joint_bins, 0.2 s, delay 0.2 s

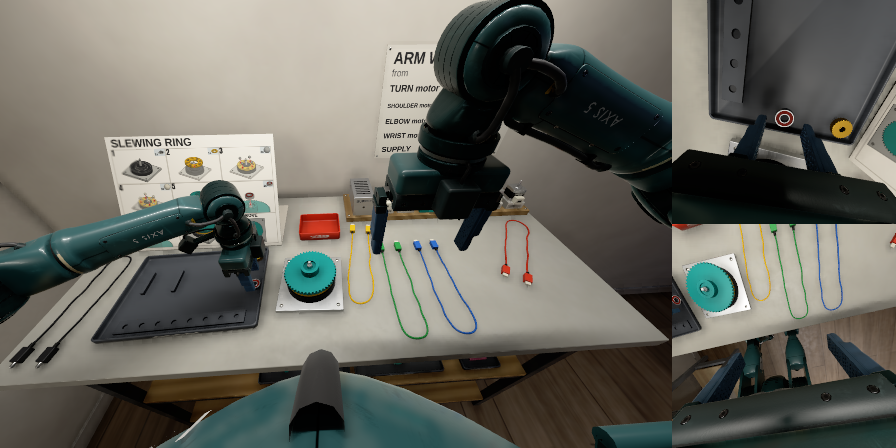R joints 95 39 -66 123 -71 110 -92, 327 -133 255, 0 0 -100, 0 -100 0, 110. L joints 71 43 -78 106 -104 92 -26, 440 172 43, 0 1 -100, 100 4 0, 47. Torso joints 407. Base. Camera 113 -5 482, 75 -4 -66, -6 -100 0

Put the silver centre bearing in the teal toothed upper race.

128 128 128 128 128 128 128 255 127 128 128 128 127 127 128 108 128 128 128 128
